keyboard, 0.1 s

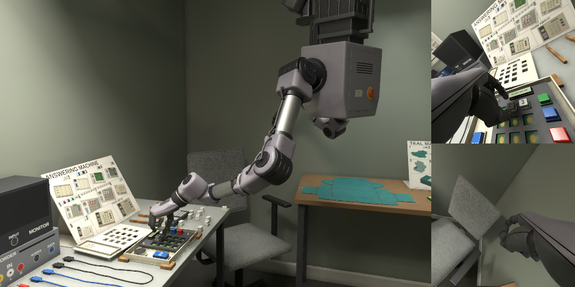R 402 174 1975, 0 100 0, -66 0 75, 0, tips 33 78 94, 26 110 121, 5 40 64, -11 37 59, -27 36 54. L -211 486 1144, -15 99 4, 99 15 1, 11, tips 15 -28 124, 22 -64 125, 5 -43 74, -11 -40 66, -27 -37 59. Base. Camera 543, 0 14 99, 100 1 0

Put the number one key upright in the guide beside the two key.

L> d4 r6 w6 e2 z4 thumb 0 2 0 index 0 -2 0
